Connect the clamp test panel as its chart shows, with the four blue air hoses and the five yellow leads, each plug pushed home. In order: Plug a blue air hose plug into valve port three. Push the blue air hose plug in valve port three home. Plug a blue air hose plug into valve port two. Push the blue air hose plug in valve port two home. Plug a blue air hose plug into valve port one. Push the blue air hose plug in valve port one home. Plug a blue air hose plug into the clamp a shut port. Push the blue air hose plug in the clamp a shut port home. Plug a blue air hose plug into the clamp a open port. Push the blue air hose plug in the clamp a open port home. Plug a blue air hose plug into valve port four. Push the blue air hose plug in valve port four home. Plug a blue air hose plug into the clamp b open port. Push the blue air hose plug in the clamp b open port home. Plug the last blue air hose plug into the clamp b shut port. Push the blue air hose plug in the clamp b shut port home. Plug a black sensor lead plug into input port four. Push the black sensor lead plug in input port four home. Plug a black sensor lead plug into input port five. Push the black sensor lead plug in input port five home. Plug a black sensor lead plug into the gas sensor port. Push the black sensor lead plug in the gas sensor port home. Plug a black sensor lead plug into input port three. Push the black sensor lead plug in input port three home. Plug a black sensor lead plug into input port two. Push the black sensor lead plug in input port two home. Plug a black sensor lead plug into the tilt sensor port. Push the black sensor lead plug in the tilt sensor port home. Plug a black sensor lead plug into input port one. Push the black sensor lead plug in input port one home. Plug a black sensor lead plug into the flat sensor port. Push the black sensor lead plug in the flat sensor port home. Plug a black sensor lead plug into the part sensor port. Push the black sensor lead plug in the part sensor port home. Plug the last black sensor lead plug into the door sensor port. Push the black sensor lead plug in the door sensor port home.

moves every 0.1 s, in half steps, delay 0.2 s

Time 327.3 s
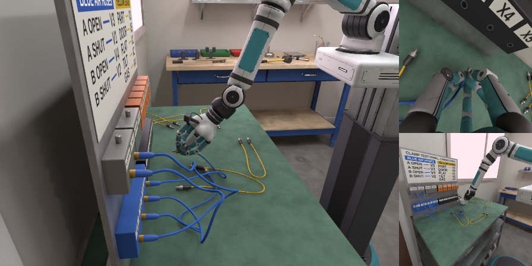C527 R489617440433574497518521596005t500491644i508497643m504507643r496514645l489492646e576482463

Rt500503498i494502497m498496497r502489494l509507494
Rt500501500i498501500m500499500r500492497l505506497
Ri497501499m500498499l506506496
R494512499i496502498m499497499r501490496l507506496
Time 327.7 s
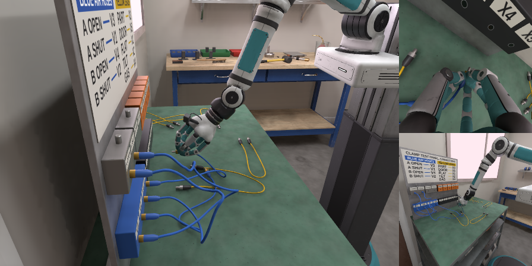C527 R489618440433574497518521596006t500490644i509497644m504507643r495514646l489492646e576482463

R482530499t500504498i494502497m497495498r503489495l509507495
R474542500t500505497i493503496m497494497r503487494l510507494
R470540501t500506497i491503495m496493496r504486493l512508493
R478532502t500507496i490504494m495493494r505485492l513508492
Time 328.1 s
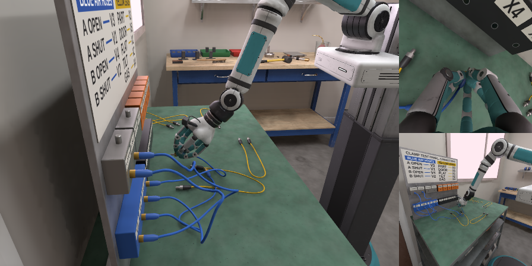C527 R487621440433574497518521596008t500489645i510496645m505507644r495515646l488492647e574486463

R494524502t500507496m495492494r506486492l514508492
R503514500t500503497i494502495m498496496r503489493l509507493
Rt500491500i507498500m506507501r496500498l496502498
R502498503t500482501i519494502m514517503r488510500l483498500
